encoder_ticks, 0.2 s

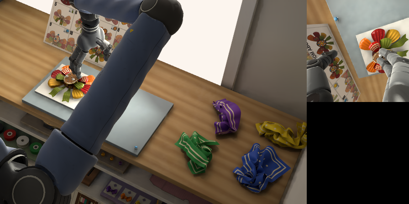R joints 123 10 -122 99 -60 27 18, 760 49 88, 2 -1 -100, -93 37 -2, 119, tips 0 -72 177, 15 71 178, -15 70 178. Torso joints 554. Camera -436 -730 1416, 63 27 -73, 47 -88 8
3449,2164,657,3172,1362,2353,2255,119,0,-72,177,15,71,178,-15,70,178,554

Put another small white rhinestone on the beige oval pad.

3448,2164,656,3171,1362,2353,2254,119,0,-72,177,15,70,178,-15,71,178,554
